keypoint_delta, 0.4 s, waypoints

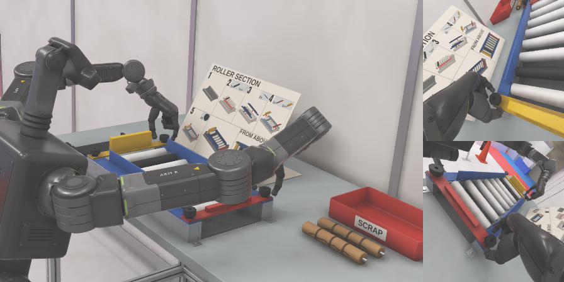R 180 698 1624, -1 100 1, -86 -1 52, 27, tips 15 18 124, 15 76 126, 7 44 74, -10 40 66, -21 39 60. L -107 699 1993, 0 100 0, -99 0 14, 26, tips 15 -18 124, 15 -75 125, 6 -43 74, -10 -40 66, -21 -39 59. Base. Camera 1598, 2 33 94, 100 -6 0

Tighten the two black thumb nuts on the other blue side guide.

R500501500498500502504500495t500504500i500495500m500500500r500500500l500500500 L500500499506500499496500504t500495500i500505500m500500499r500500500l500500500 B500500500
